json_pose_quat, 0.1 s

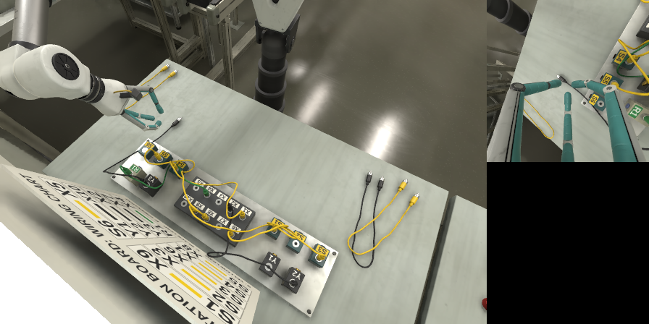R 499 -179 124, -43 11 -90, 88 -16 -44, 22, tips 0 -22 199, 13 8 200, -13 8 200. Base. Camera 772 259 688, -40 -22 -89, -45 89 -2
{"arm": {"position": [0.499, -0.179, 0.124], "rotation": [0.182, -0.750, -0.622, 0.134], "gripper": 0.022, "thumb": [0.000, -0.022, 0.199], "index": [0.013, 0.008, 0.200], "middle": [-0.013, 0.008, 0.200]}, "base": [0.000, 0.000, 0.000]}

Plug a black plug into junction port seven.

{"arm": {"position": [0.484, -0.183, 0.093], "rotation": [0.260, -0.737, -0.593, 0.194], "gripper": 0.023, "thumb": [0.000, -0.021, 0.199], "middle": [-0.014, 0.008, 0.200]}}
